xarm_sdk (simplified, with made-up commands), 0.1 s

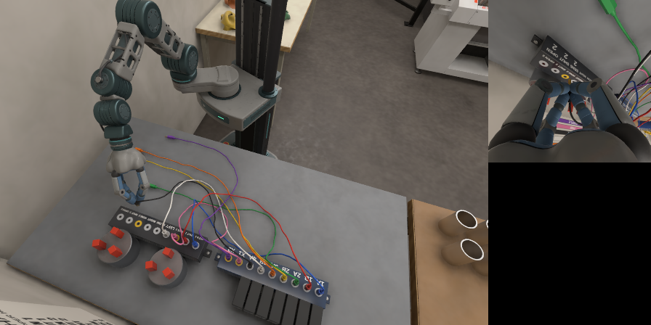R 647 198 120, 37 47 -80, -45 84 29, 8, tips 0 -12 158, 13 0 158, 0 14 159, -14 0 158. Base. Camera 672 662 806, -42 -36 -83, -67 74 2
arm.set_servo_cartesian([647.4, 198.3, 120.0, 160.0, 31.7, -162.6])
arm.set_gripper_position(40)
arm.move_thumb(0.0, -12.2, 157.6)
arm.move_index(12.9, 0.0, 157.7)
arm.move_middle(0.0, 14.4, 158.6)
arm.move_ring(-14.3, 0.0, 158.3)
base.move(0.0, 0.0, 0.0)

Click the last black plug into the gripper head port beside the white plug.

arm.set_servo_cartesian([648.6, 245.4, 112.5, 143.9, 36.0, -177.0])
arm.set_gripper_position(0)
arm.move_thumb(0.0, -12.5, 157.3)
arm.move_index(12.5, 0.0, 157.6)
arm.move_middle(0.0, -4.5, 147.6)
arm.move_ring(3.7, 0.0, 148.4)
base.move(-0.1, 0.0, 0.0)
